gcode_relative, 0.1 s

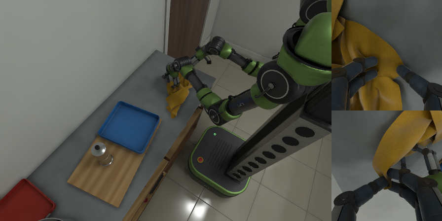R 517 -134 105, 49 42 -77, -32 90 29, 0, tips 0 -5 141, 12 8 144, -12 7 144. L 557 -13 18, -1 0 -100, 96 -29 -1, 30, tips 0 24 146, 12 -23 146, -12 -22 146. Base. Camera 184 694 978, 26 -45 -85, -84 -55 4

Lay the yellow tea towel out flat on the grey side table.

T1 G91 G1 X0.0 Y0.0 Z0.0 A0.0 B0.0 C0.0 S0.1
T2 G91 G1 X0.0 Y0.0 Z0.0 A0.0 B0.2 C0.0 S20.4
T2 M100 (thumb) 0.0 -4.6 -1.5
T2 M100 (index) 0.0 3.5 -1.0
T2 M100 (middle) 0.0 4.1 -1.3
